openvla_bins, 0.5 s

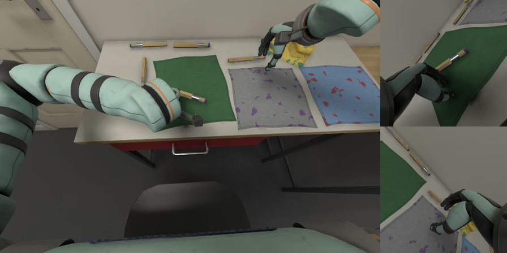R 211 -188 390, -1 41 91, -6 -91 41, 45, tips 13 11 105, 18 68 105, 3 68 105. L -45 -51 439, -1 41 91, -4 91 -41, 20, tips 13 -23 105, 18 -55 106, 3 -56 106. Base. Head -3 52. Camera 1243, 1 -41 -91

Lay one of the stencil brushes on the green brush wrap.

128 128 128 128 128 128 142 128 128 128 128 128 128 128 128 128 117 125 130 128 133 140 67 128 128 128 128 127 128 128 128 128 128 128 128 128 128
